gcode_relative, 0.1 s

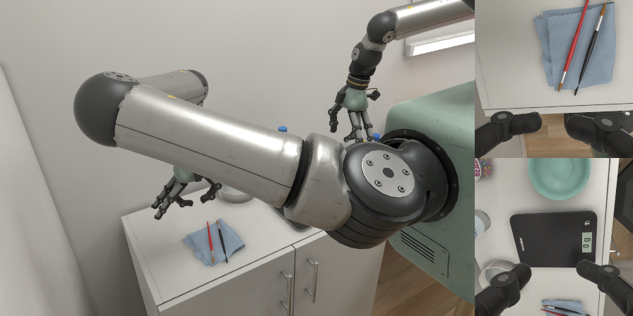R 519 -160 1055, 14 14 -98, -99 2 -14, 40, tips 0 -29 145, 23 103 129, 0 28 146, -23 102 129. L 522 312 980, 2 0 -100, -13 -99 -1, 18, tips 0 19 129, 23 -102 129, 0 -17 131, -23 -103 129. Camera -175 542 1510, 78 -39 -49, -48 -88 -5

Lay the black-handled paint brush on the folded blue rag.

T1 G91 G1 X0.0 Y0.0 Z0.0 A0.0 B0.0 C0.0 S39.2
T2 G91 G1 X-1.0 Y4.4 Z5.2 A-0.1 B0.1 C0.7 S18.2
